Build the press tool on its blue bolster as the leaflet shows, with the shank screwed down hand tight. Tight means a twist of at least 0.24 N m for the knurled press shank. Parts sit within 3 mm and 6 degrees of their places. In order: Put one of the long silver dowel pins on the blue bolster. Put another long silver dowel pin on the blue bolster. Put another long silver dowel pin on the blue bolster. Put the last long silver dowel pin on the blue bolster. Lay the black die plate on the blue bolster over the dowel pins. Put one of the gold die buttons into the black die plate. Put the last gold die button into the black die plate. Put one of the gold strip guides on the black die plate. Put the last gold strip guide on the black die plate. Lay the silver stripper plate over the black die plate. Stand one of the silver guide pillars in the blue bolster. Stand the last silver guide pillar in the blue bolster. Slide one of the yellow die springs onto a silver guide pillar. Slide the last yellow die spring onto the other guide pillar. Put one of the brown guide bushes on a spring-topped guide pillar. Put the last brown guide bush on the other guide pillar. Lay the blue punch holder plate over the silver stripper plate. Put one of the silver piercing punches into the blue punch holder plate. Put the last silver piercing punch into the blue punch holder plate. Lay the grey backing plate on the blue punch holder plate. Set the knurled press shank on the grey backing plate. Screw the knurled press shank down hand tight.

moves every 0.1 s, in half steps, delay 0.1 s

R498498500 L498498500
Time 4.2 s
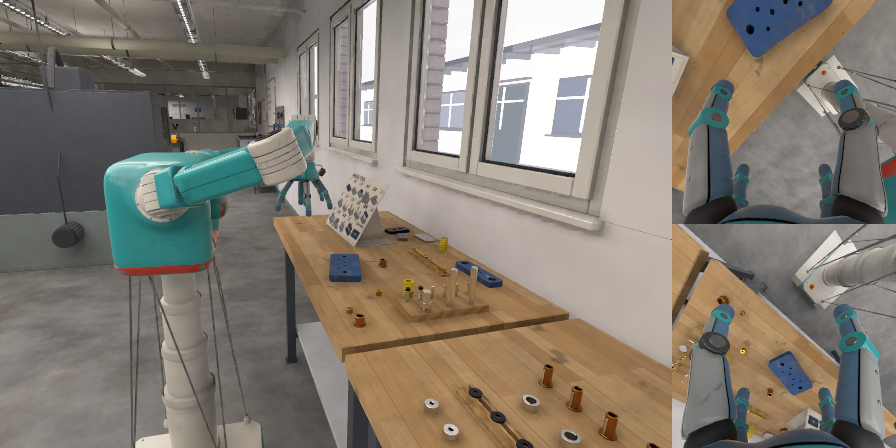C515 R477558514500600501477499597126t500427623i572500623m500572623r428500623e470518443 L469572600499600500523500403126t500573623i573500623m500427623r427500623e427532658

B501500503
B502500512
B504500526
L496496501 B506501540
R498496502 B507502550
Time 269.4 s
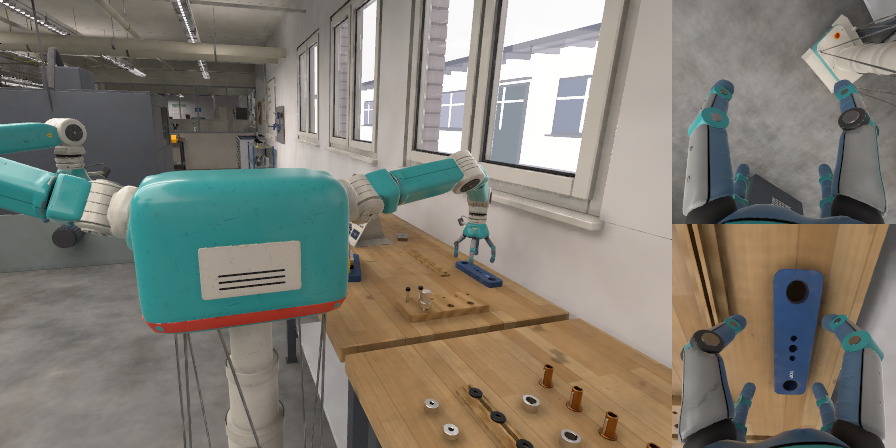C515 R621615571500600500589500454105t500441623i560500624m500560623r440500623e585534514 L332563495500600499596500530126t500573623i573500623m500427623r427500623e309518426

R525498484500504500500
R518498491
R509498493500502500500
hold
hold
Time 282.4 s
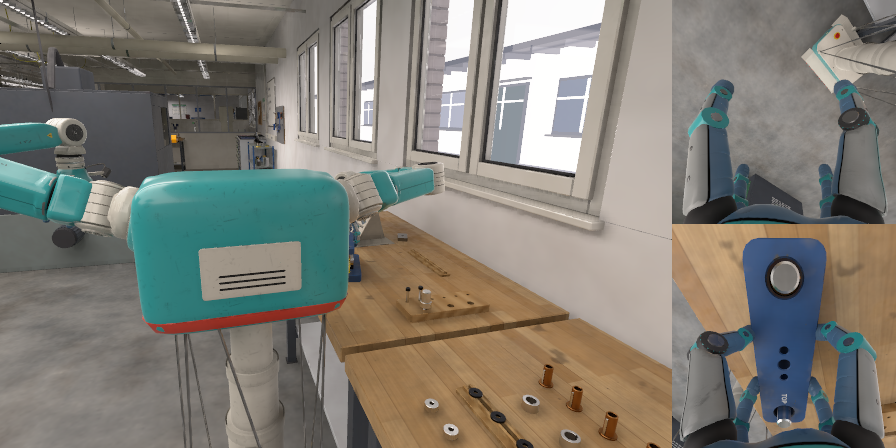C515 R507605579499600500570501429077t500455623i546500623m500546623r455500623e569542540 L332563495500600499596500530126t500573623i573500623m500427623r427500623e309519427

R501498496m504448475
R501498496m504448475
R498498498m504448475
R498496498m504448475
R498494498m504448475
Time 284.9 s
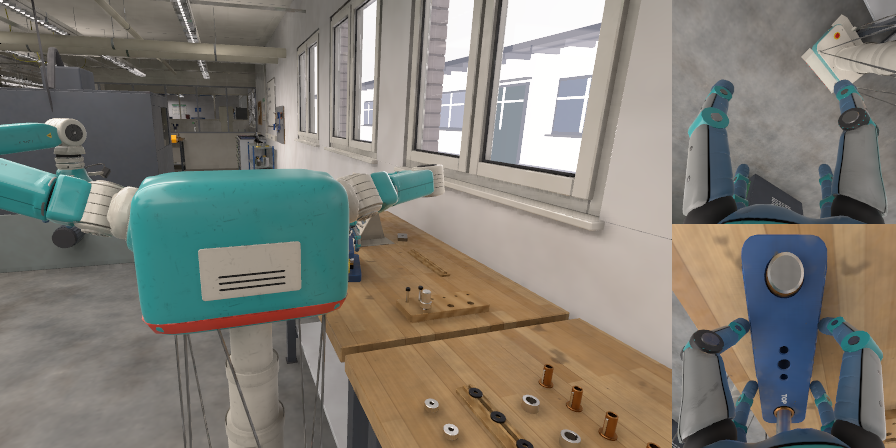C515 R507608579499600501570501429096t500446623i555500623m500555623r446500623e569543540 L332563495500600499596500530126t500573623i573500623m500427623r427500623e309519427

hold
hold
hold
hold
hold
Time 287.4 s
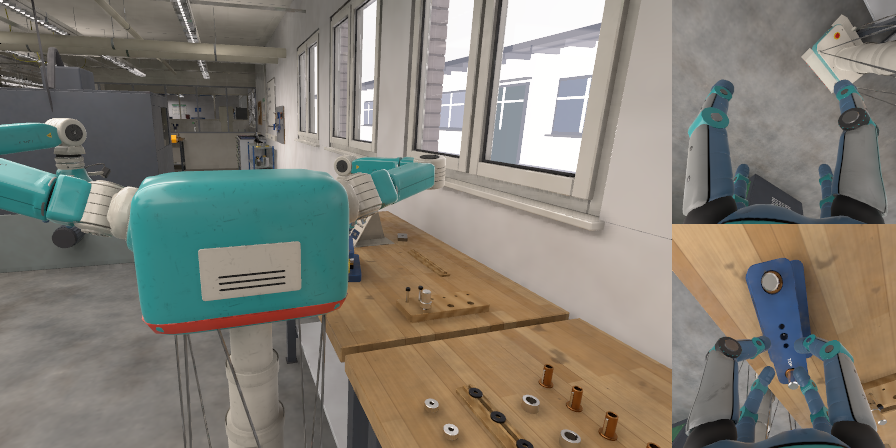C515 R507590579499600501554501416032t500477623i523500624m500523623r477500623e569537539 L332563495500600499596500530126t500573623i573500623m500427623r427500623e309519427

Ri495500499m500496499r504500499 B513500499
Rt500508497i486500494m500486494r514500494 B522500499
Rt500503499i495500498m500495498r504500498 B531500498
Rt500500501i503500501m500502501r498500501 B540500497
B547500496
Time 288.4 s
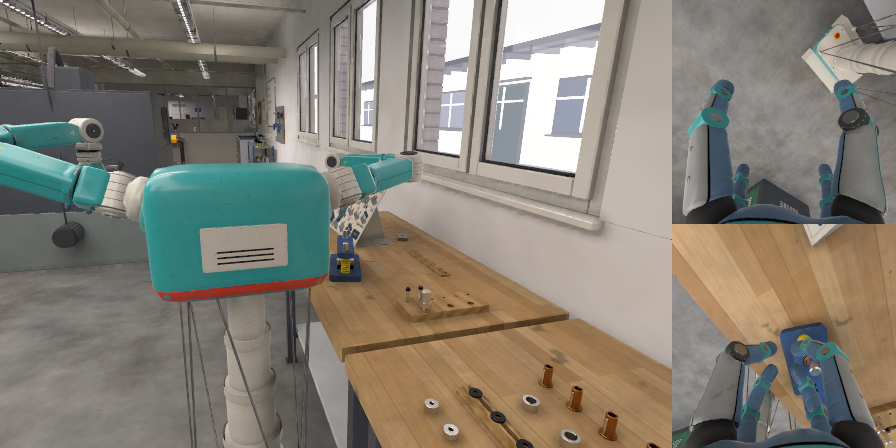C515 R497590620499600501553501415025t500480623i519500623m500519623r481500623e557537582 L321563538500600500596500528126t500573623i573500623m500427623r427500623e294519475

B567499498
B567499499
B563499499
B558499500
B552499500
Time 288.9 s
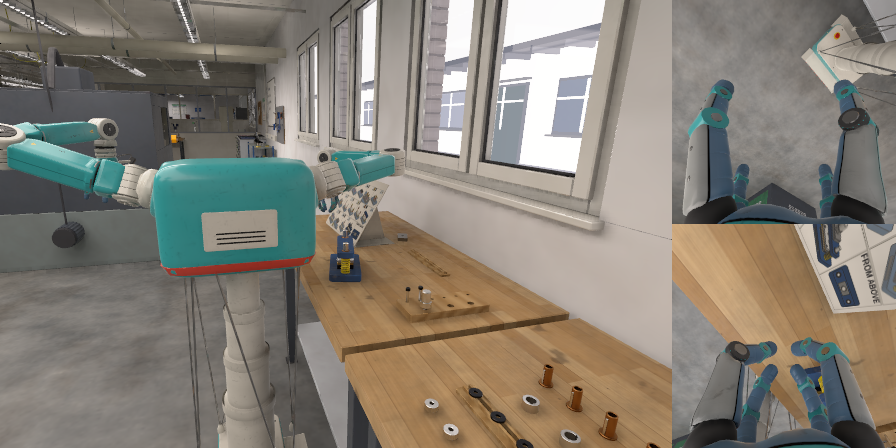C515 R488590656499600501551501414025t500480623i519500623m500519623r481500623e549537614 L310563578500600499596500526126t500573623i573500623m500427623r427500623e284519510

B545499501
B537499501
B528499502
B519499502
B509499503
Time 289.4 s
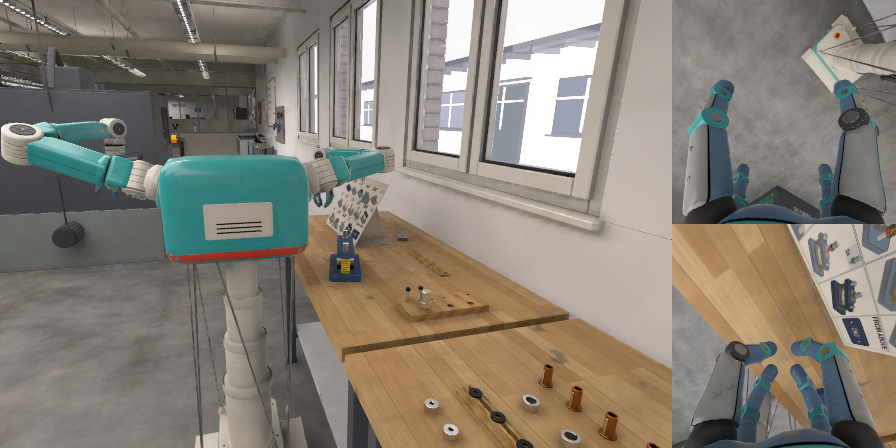C515 R485590673499600501551501414025t500480623i519500623m500519623r481500623e544537630 L306563595500600499597500526126t500573623i573500623m500427623r427500623e280519528

hold
hold
hold
hold
hold
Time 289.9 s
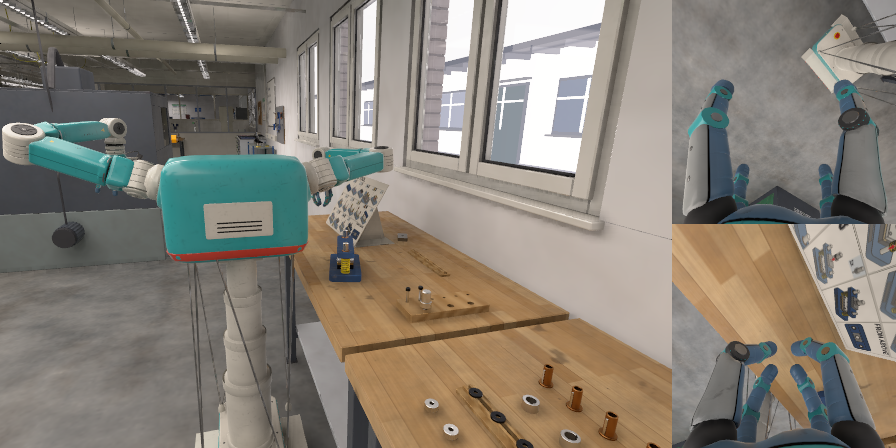C515 R484590674499600501551501414025t500480623i519500623m500519623r481500623e544537632 L306563596500600500596500526126t500573623i573500623m500427623r427500623e280519528

B497500496
B491500487
B484500473
R503496492 L503496494 B477501458
B470501445
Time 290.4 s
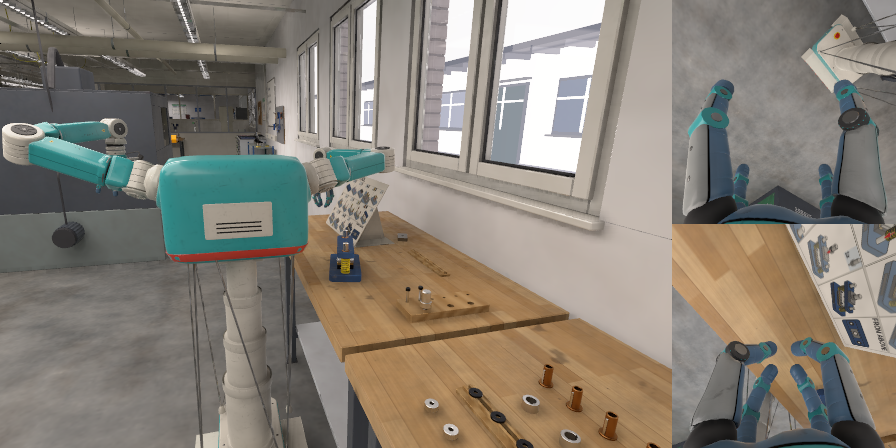C515 R490590664499600501547501412025t500480623i519500623m500519623r481500623e549537619 L309563595500600499598500522126t500573623i573500623m500427623r427500623e280519529

R503496496 B464500436
R502496498 L500498500 B459500425
B455500413
B451500405
R501498496 L500496498 B449499401
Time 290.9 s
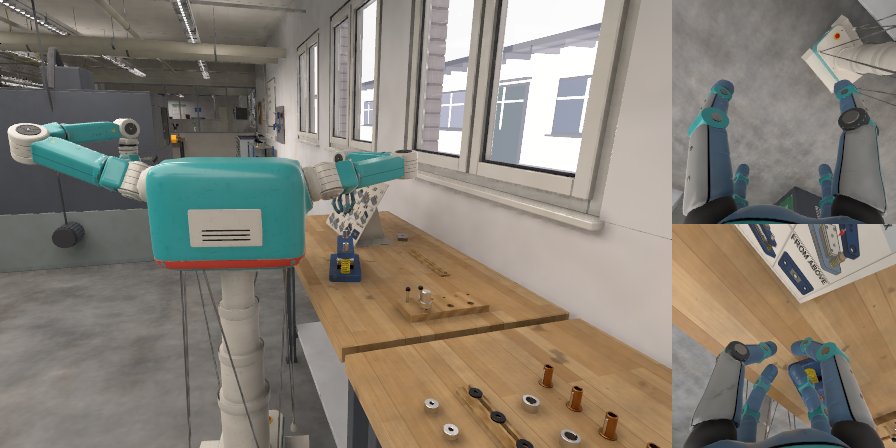C515 R514590625499600501528501404025t500480623i520500623m500519623r481500623e562537569 L322563594500600499600500501126t500573623i573500623m500427623r427500623e280519536

R500498498500502500500 B448498395
B449498393
B451497395
R500498500 L500500502500502500500 B453496395
B457495400
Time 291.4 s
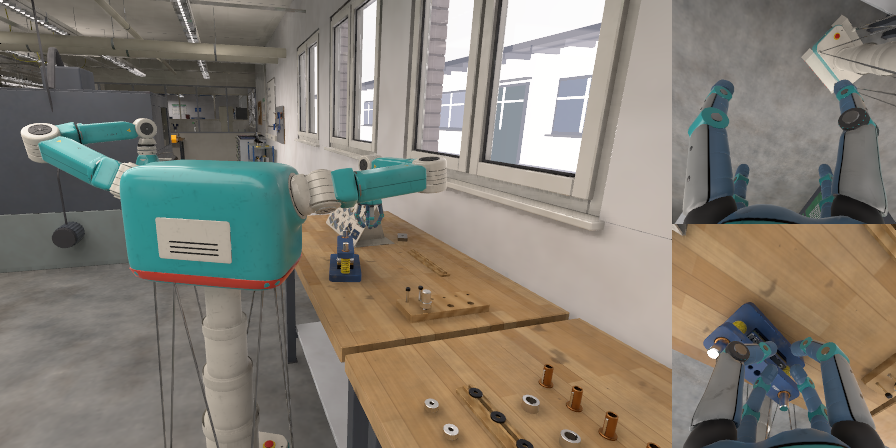C515 R533590569500600501500501400025t500480623i520500623m500519623r481500623e564536503 L340563592500600500597500474126t500573623i573500623m500427623r427500623e283519548

R500498502 B461494407
B466494414
B472493424
B478492434
R499500504 L500498502 B485492445
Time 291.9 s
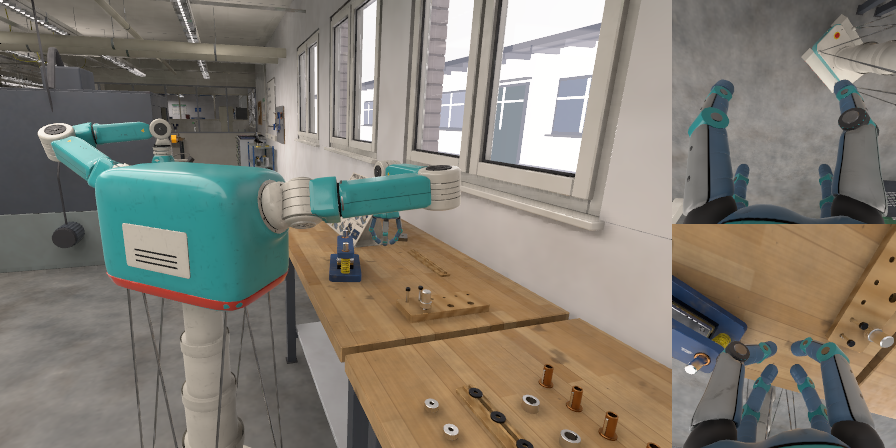C515 R538590533500600501483501401025t500480623i520500623m500519623r481500623e556536459 L352563589500600500590500457126t500573623i573500623m500427623r427500623e289519556

L498498500 B492491457
R501498504500498500500 L500500502500498500500
R499498504 L498500502
R497498504 L496498499
hold
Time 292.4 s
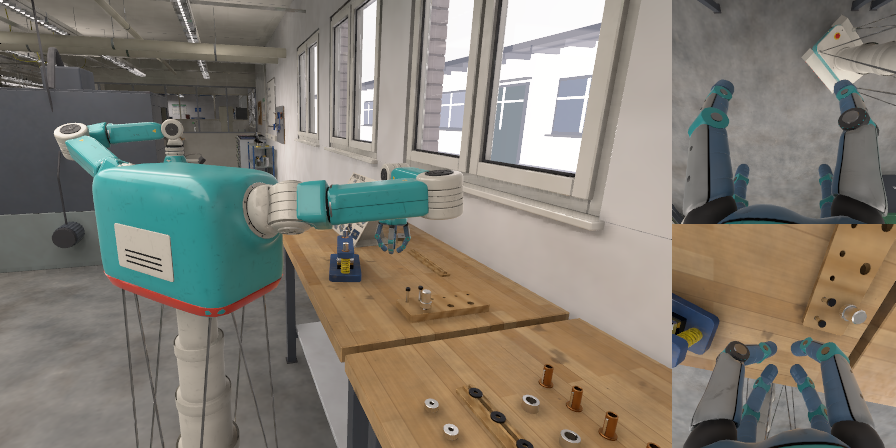C515 R541590521500600501475501403025t500480623i520500623m500519623r481500623e553537448 L360563592500600499587500450126t500573623i573500623m500427623r427500623e293519563

hold
hold
hold
R516510489500510500500 B500500500
R535524476500520500500
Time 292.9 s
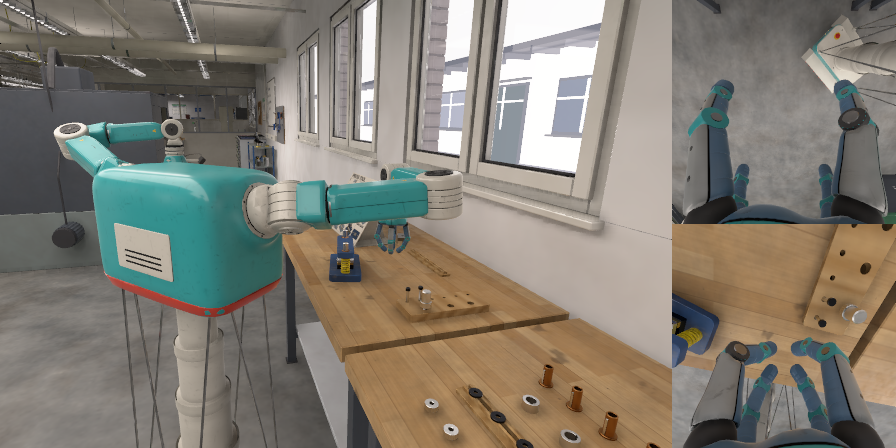C515 R541591520500600501475501403025t500480623i520500623m500519623r481500623e553537447 L359563592500600500587500450126t500573623i573500623m500427623r427500623e293519563

R551538466500528500500
R557544463498530500500
R553540465498530500500
R546532471500526500500
R534524478500518500500
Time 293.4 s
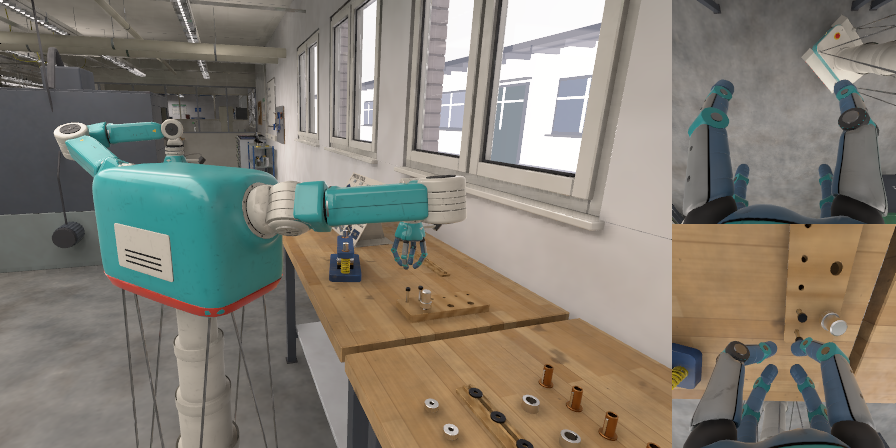C515 R554601512500600500450500413025t500480623i520500623m500519623r481500623e552538439 L359563591500600500587500450126t500573623i573500623m500427623r427500623e293519563

R523516484500512500500
R512508492500508498500
hold
hold
hold
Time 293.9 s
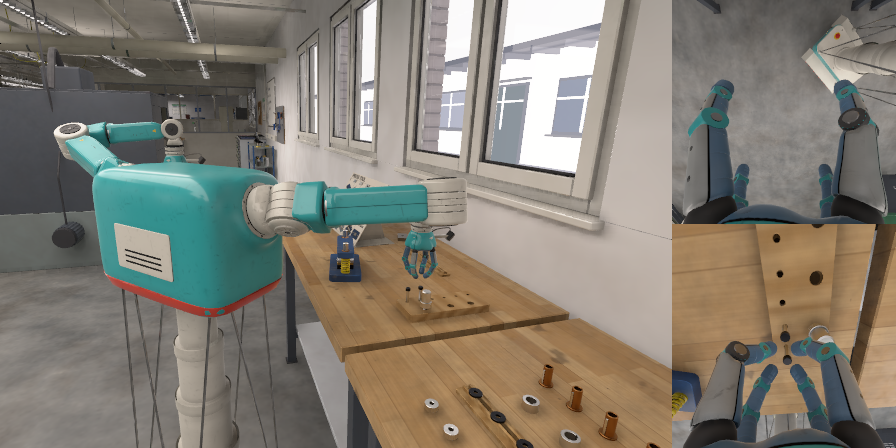C515 R559605509500600500443501418025t500480623i520500623m500519623r481500623e552538437 L359563591500600500587500450126t500573623i573500623m500427623r427500623e293519563

hold
hold
hold
R504508499
R510520500500500502500
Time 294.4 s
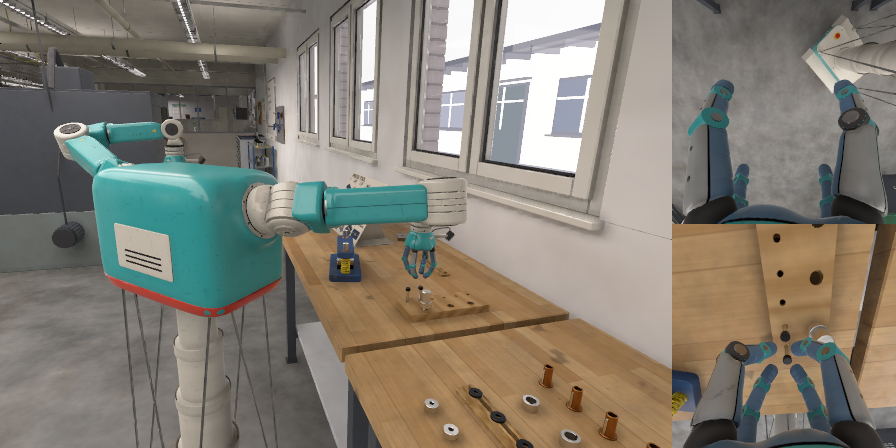C515 R559606509500600500443501418025t500480623i520500623m500519623r481500623e552539438 L359563591500600500587500450126t500573623i573500623m500427623r427500623e293519563

R510526500
R508526499
R504524499
R502522498
R500518498
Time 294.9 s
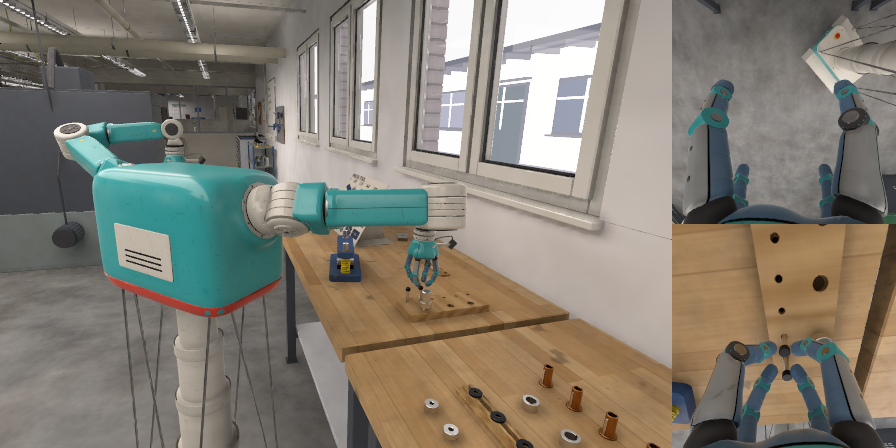C515 R561612509499600500443500418025t500480623i520500623m500519623r481500623e552542439 L359563591500600500587500450126t500573623i573500623m500427623r427500623e293519563

R500512500
R500506500
hold
R498498498498500500500
Rt500504500i496500500m500496500r503500500
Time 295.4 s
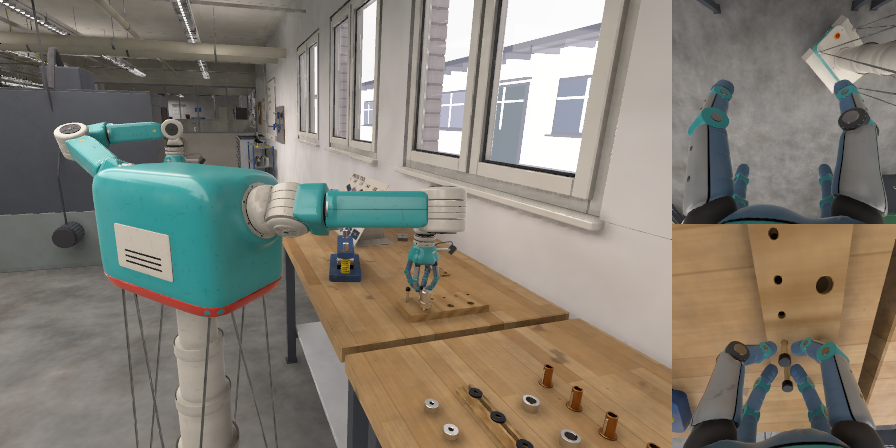C515 R561615509500600500443499418025t500480623i520500623m500519623r481500623e552543439 L359563591500600500587500450126t500573623i573500623m500427623r427500623e293519563

Rt500505500i495500500r504500500
Rt500505500i495500500m500495500r504500500
Rt500505500i495500500m500495500r504500500
Rt500505500i495500500m500495500r505500500
Rt500505500i495500500m500495500
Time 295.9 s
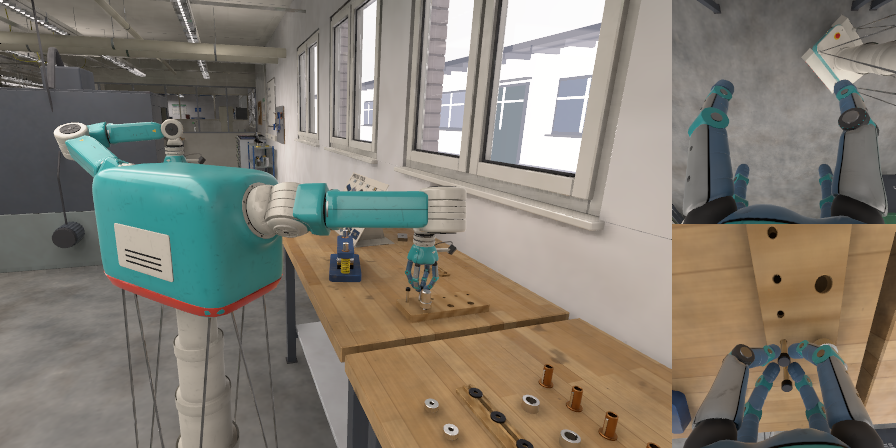C515 R561615509500600499443499418014t500487623i514500623m500514623r485500623e552543440 L359563591500600500587500450126t500573623i573500623m500427623r427500623e293519563

Rt500502500i494500500m500497500r505500500
Ri498500499m500498499r501500499
Rt500507496i489500494m500489494r510500495
Rt500514492i481500488m500480488r518500489
Rt500518489i476500483m500475483r524500484
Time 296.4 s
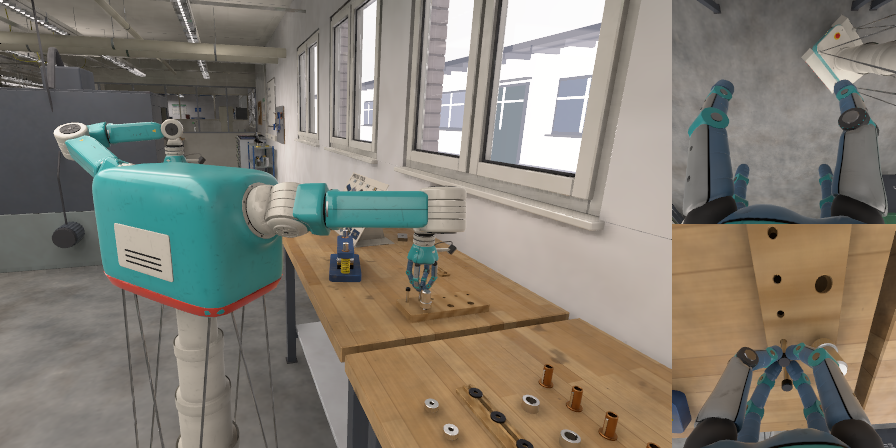C515 R561615509500600499443499418009t500489623i511500623m500512623r488500623e552543439 L359563591500600500587500450126t500573623i573500623m500427623r427500623e293519563

Rm500476484r523500485
hold
Rt500516490
Ri477500485
R500494500
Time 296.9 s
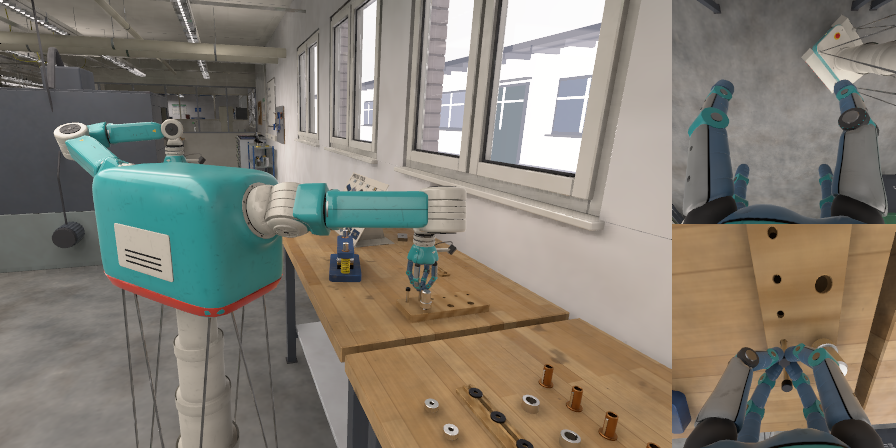C515 R561615509500600499443499418008t500490623i510500623m500511623r489500622e552543439 L359563591500600500587500450126t500573623i573500623m500427623r427500623e293519563

R500472500
R499450506
R488442534500502502500
R479446565500504502500
R472456589498506500500
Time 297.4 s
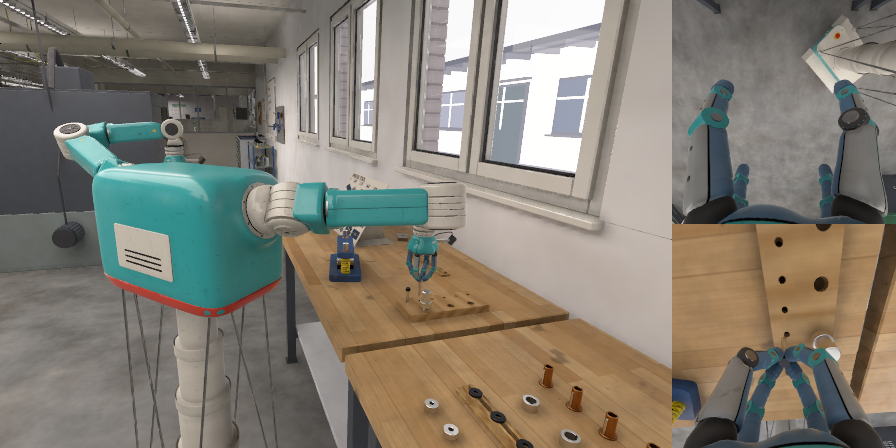C515 R559604517499600499442499418008t500490623i510500623m500511623r489500622e553542445 L359563591500600500587500450126t500573623i573500623m500427623r427500623e293519563

R469466596498506500500
R466468600500506500500
R465470597502506500500e489500598
R457470596500506500500e481496596
R451468593500506498500
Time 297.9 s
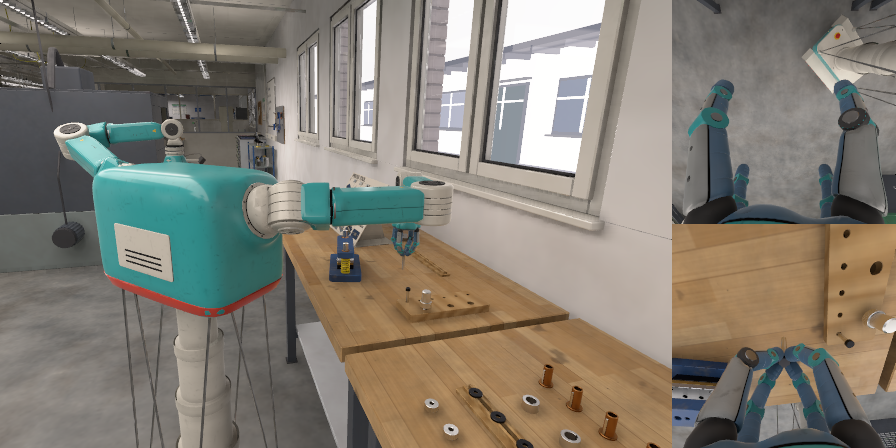C515 R550597541498600499438498422008t500490623i510500623m500511623r489500622e551544471 L359563591500600500587500450126t500573623i573500623m500427623r427500623e293519563

R444468588500506498500
R437468582500506500500
R432468577502506500500
R425468572502506498500
R419466567502506498500
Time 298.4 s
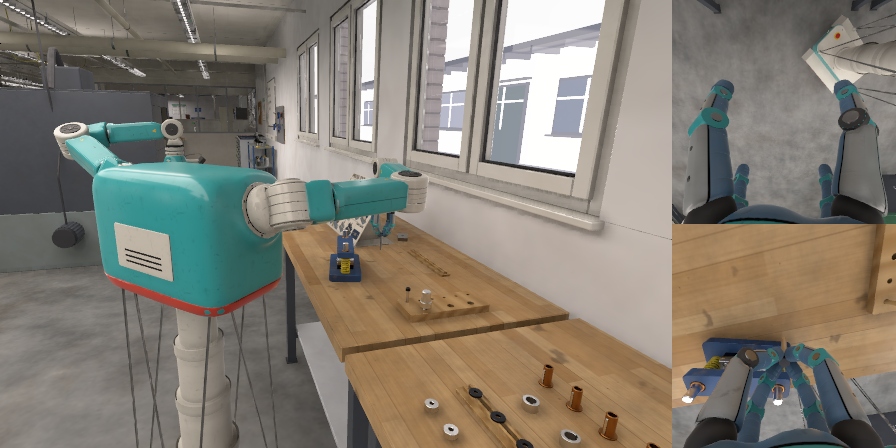C515 R533589564498600499434498425008t500490623i510500623m500511623r489500622e541542495 L359563591500600500587500450126t500573623i573500623m500427623r427500623e293518563

R418468563500506500500
R419470559500506500500
R424476554
R438498542502504500500
R456520531
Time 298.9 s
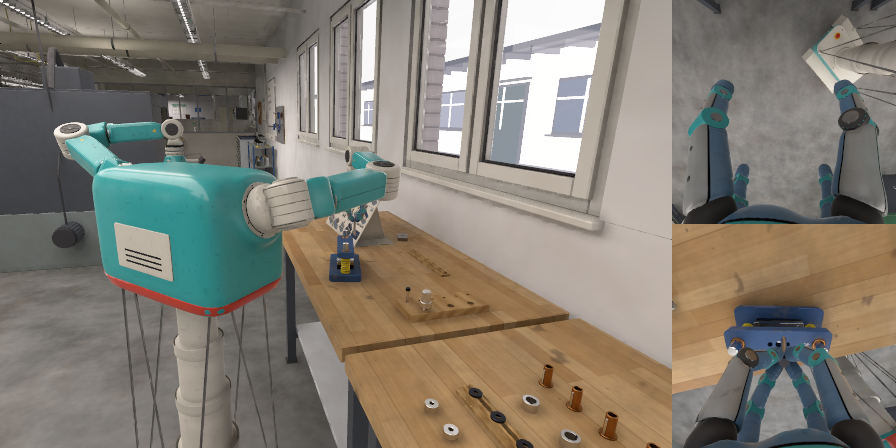C515 R511583581498600499430498429008t500490623i510500623m500511623r489500622e526539511 L359563592500600500587500450126t500573623i573500623m500427623r427500623e293518563

R477528516500502500500
R491526505500502500500
R498516500
hold
hold
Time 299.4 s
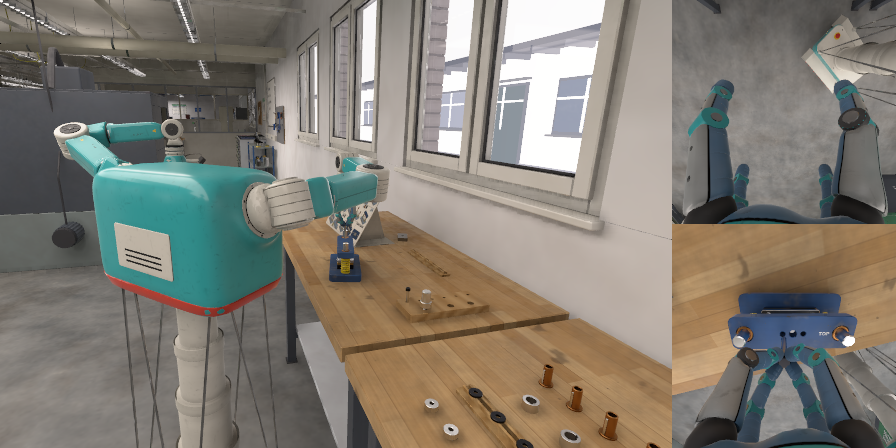C515 R508589584498600499429498430008t500490623i510500623m500511623r489500622e524541513 L359563591500600500587500450126t500573623i573500623m500427623r427500623e293518563

hold
hold
hold
hold
hold
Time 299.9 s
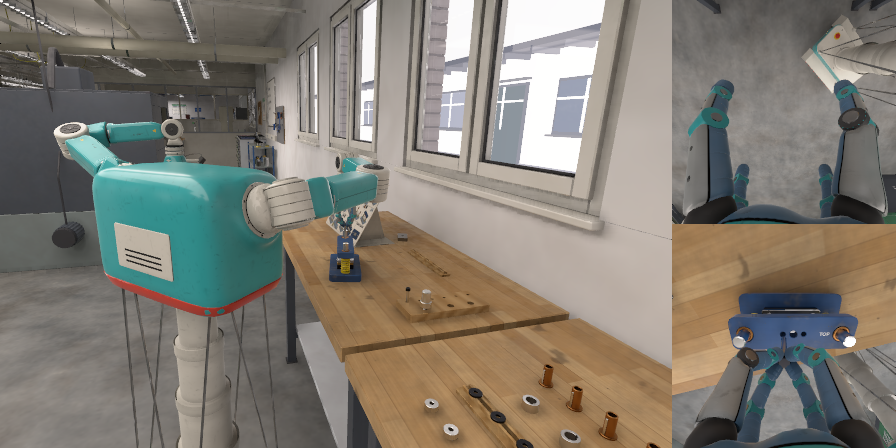C515 R508588584498600499429498430008t500490623i510500623m500511623r489500622e524541513 L359563591500600500587500450126t500573623i573500623m500427623r427500623e293518563

hold
R500500498
R500504498
R500508498
R500508500500500498500
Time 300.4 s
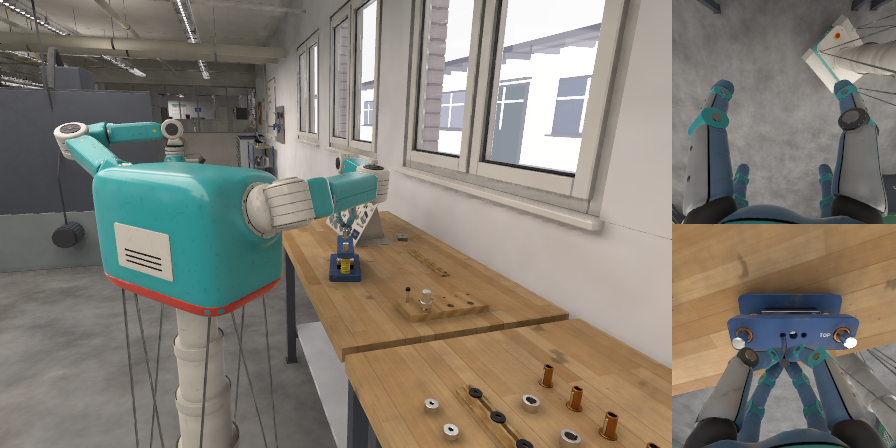C515 R508590584498600499429498430008t500490623i510500623m500511623r489500622e524542513 L359563591500600500587500450126t500573623i573500623m500427623r427500623e293518563

R498508500
R498508498
R498508498
R500508498
R498508498
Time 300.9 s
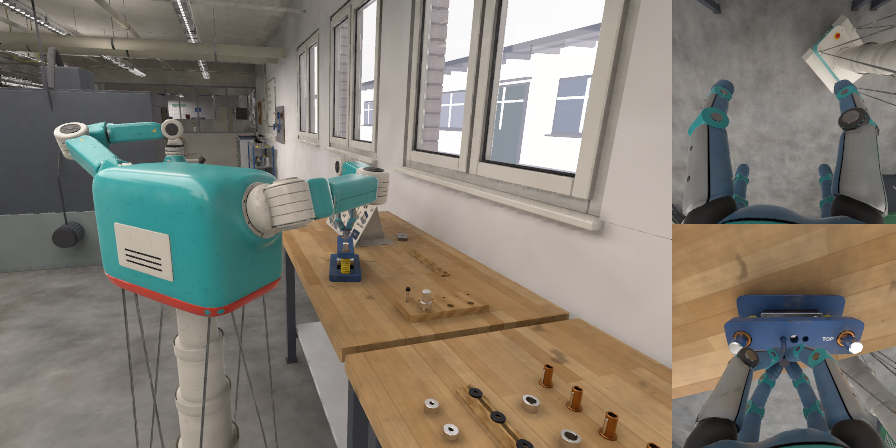C515 R508593584499600499429499430008t500490623i510500623m500511623r489500622e524544513 L359563591500600500587500450126t500573623i573500623m500427623r427500623e293518563

R498508500
R500508500
R500508498
R498508498
R498508498
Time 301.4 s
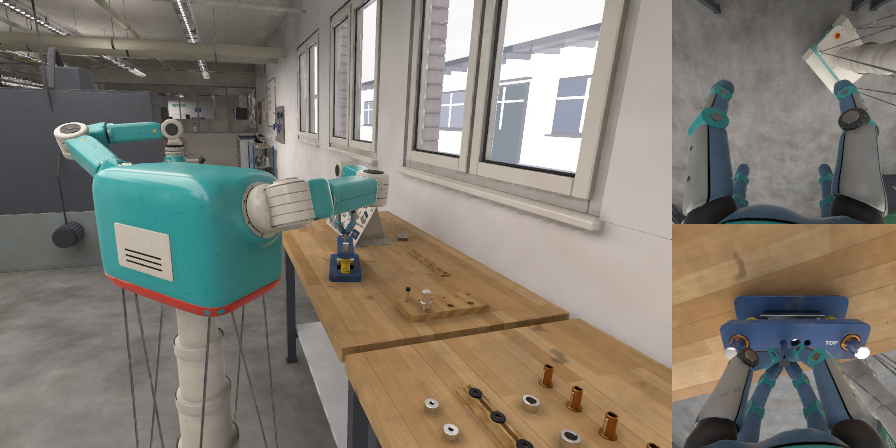C515 R508596584499600499429499430008t500490623i510500623m500511623r489500622e524545513 L359563591500600500587500450126t500573623i573500623m500427623r427500623e293518563

R498508498
R500508498
R500508498
R500508500
R498508500
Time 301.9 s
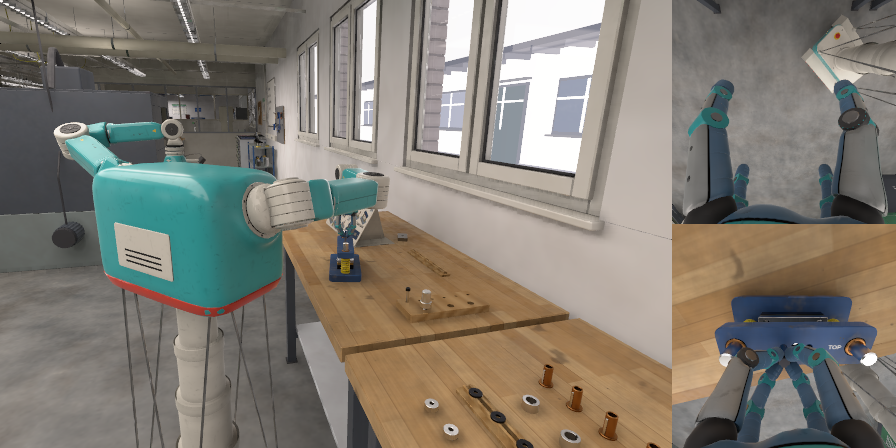C515 R508599584499600499429499430008t500490623i510500623m500511623r489500622e524547513 L359563591500600500587500450126t500573623i573500623m500427623r427500623e293518563

R498508498
R498508498
R500508498
R500508498
R498508498
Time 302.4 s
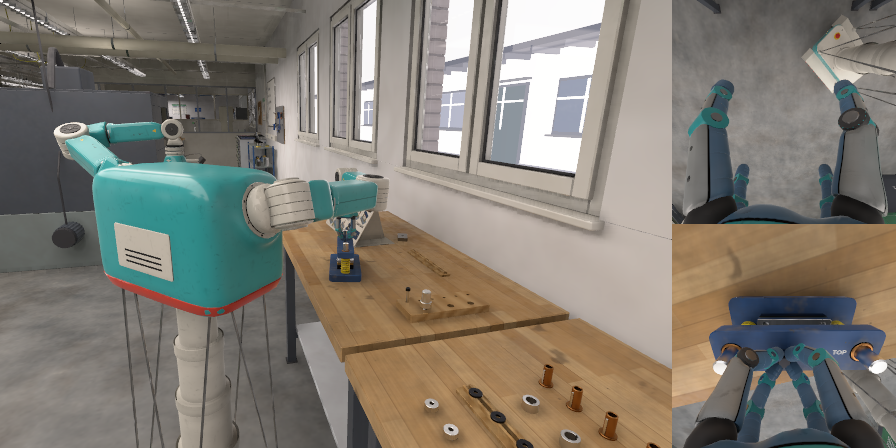C515 R508602584499600499429499430008t500490623i510500623m500511623r489500622e524548513 L359563591500600500587500450126t500573623i573500623m500427623r427500623e293518563

R498506498
hold
hold
hold
Rt500509495i488500494m500488494r512500494
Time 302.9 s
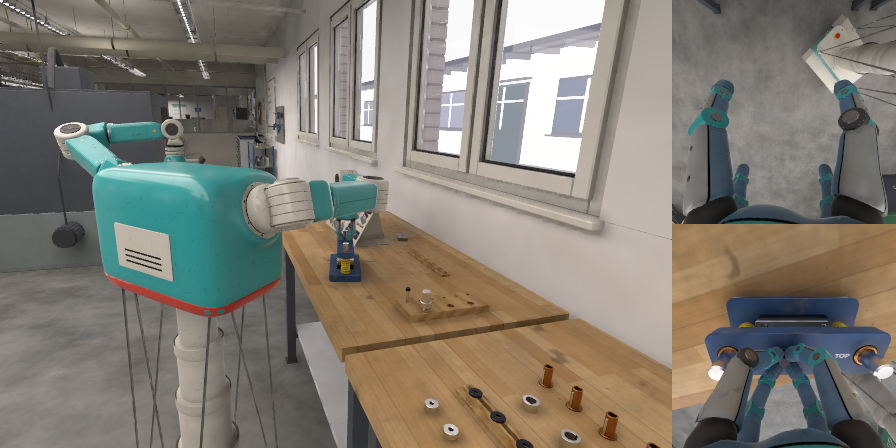C515 R508603584499600499429499430008t500490623i510500623m500511623r489500622e524549513 L359563591500600500587500450126t500573623i573500623m500427623r427500623e293518563

Rt500501500i499500500m500499500r501500500
Rt500498500i501500500m500501500r499500500
Rt500497500i502500500m500502500r497500500
Rt500497499i503500499m500503499r497500499
Rt500496499i505500499m500504499r496500499
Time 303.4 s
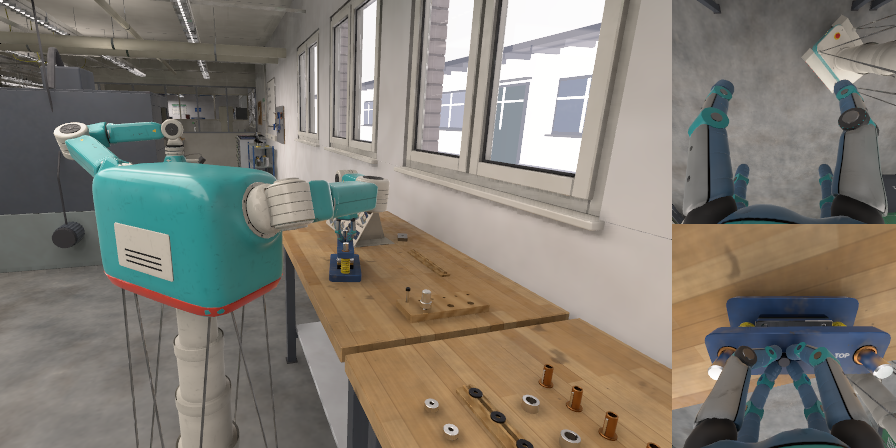C515 R508603584499600499429499430014t500486623i513500623m500514623r486500623e524549513 L359563591500600500587500450126t500573623i573500623m500427623r427500623e293518563

R500496500m500503500r497500500
Rt500497500i503500500
hold
hold
hold
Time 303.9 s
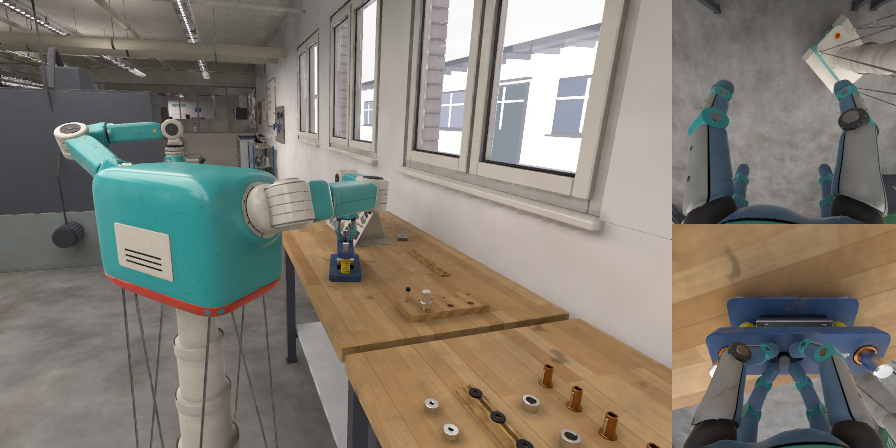C515 R508603584499600499429499430021t500483623i517500623m500517623r483500623e524549513 L359563591500600500587500450126t500573623i573500623m500427623r427500623e293518563

hold
hold
hold
R501472496
R508452489502498500500t500498500i503500500m500503500r497500500
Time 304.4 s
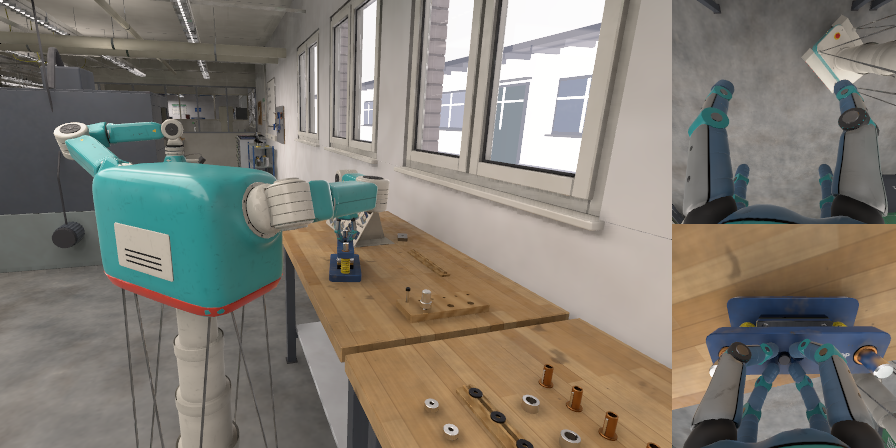C515 R508601584499600499429499430021t500483623i517500623m500517623r483500623e524548513 L359563592500600500587500450126t500573623i573500623m500427623r427500623e293519563

R534462465502492500500
R561484442500486500500
R575500430500482500500
R576506426500482500500
R575508422500482500500
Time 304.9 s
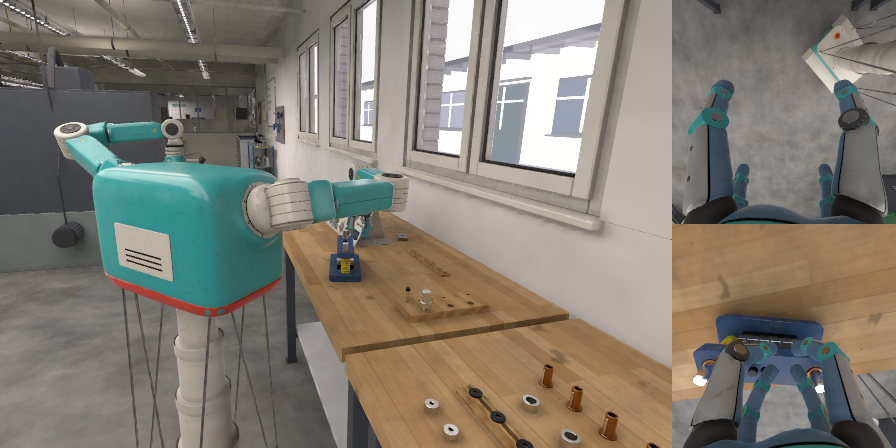C515 R526597567500600500439500420025t500481623i520500623m500520623r481500623e539546498 L359563592500600499587500450126t500573623i573500623m500427623r427500623e293519563

R571510417500482500500
R564510412500482500500
R557508406498482500500
R547508403498482500500
R538510397500482500500
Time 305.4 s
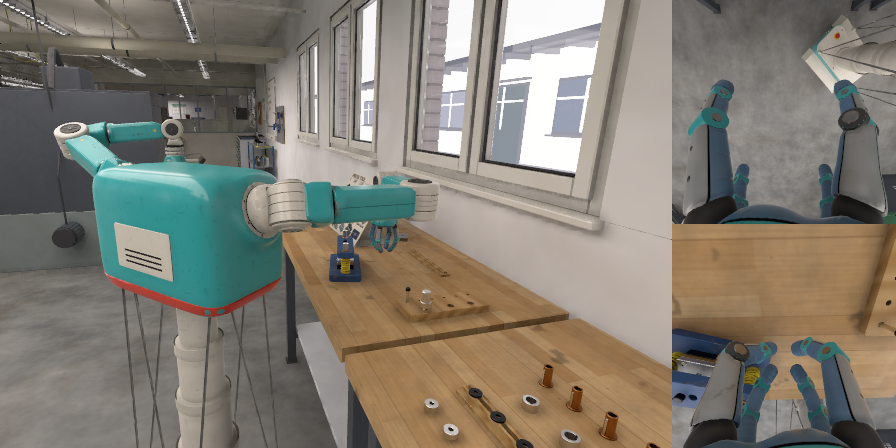C515 R541600545500600500453500412026t500481623i520500623m500520623r481500623e551545473 L359563592500600499587500450126t500573623i573500623m500427623r427500623e293519563

R526510395500482502500
R520508394500482502500
R516506397500482500500
R513506403500484500500
R510506417500486500500
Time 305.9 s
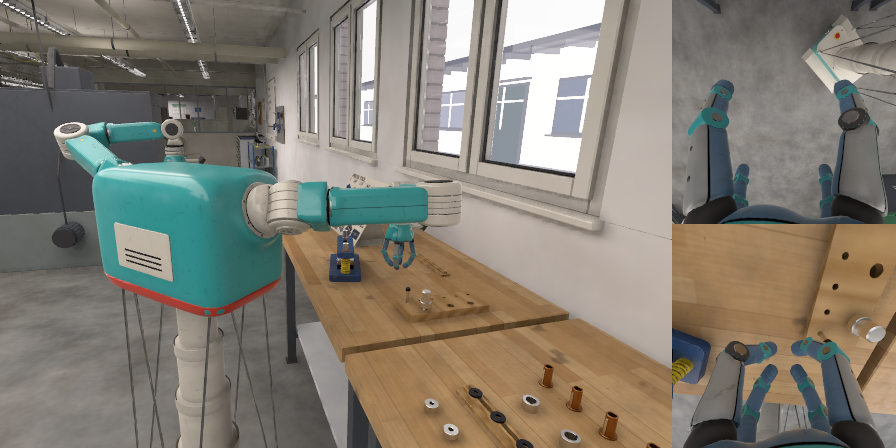C515 R547603517500600501468501405026t500481623i520500623m500520623r481500623e553540445 L359563591500600499587500450126t500573623i573500623m500427623r427500623e293519563

R510506433500488500500
R507504450500492500500
R506500465498494500500
R503498482
hold
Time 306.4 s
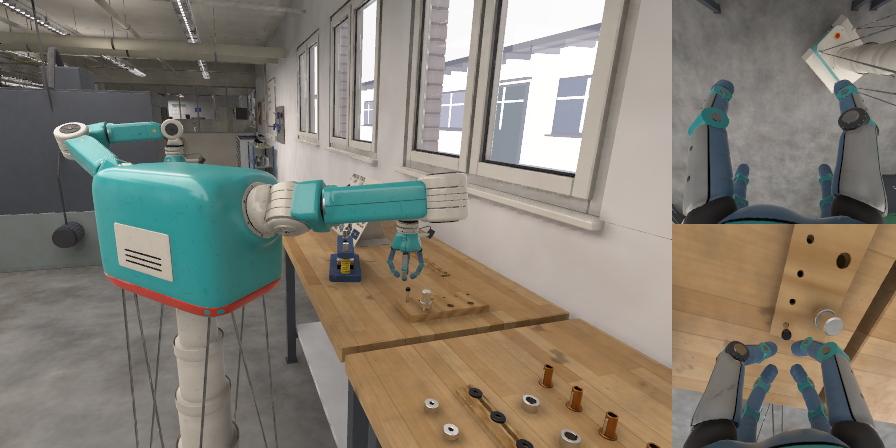C515 R549605505500600500475500403026t500481623i520500623m500520623r481500623e551536434 L359563591500600500587500450126t500573623i573500623m500427623r427500623e293519563

hold
hold
hold
hold
hold
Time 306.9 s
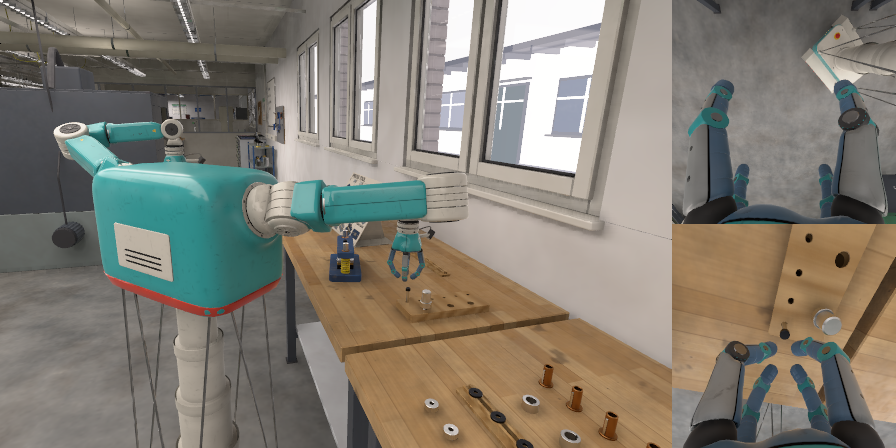C515 R549605505500600500475500403026t500481623i520500623m500520623r481500623e551536434 L359563591500600500587500450126t500573623i573500623m500427623r427500623e293518563

R506508501
R511520504
R511526506
R509526506500500502500
R506524501
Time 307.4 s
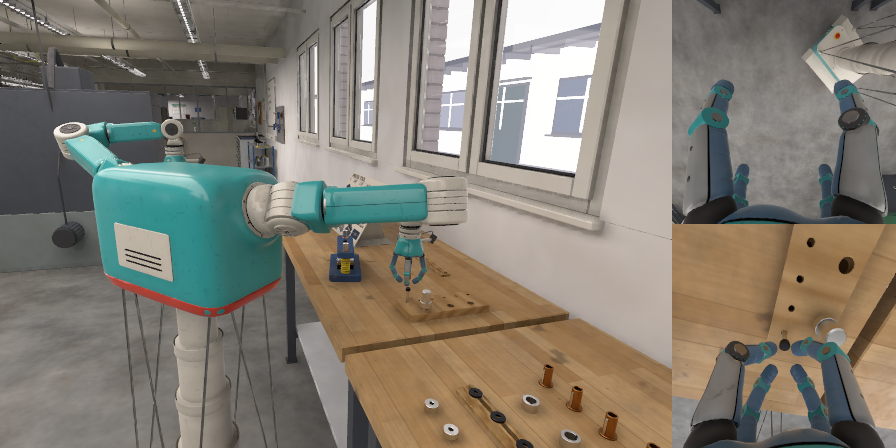C515 R551610506500600500475500403026t500481623i520500623m500520623r481500623e552539436 L359563591500600500587500450126t500573623i573500623m500427623r427500623e293518563

R502522500
R500518500
R500512500
R500506498
hold
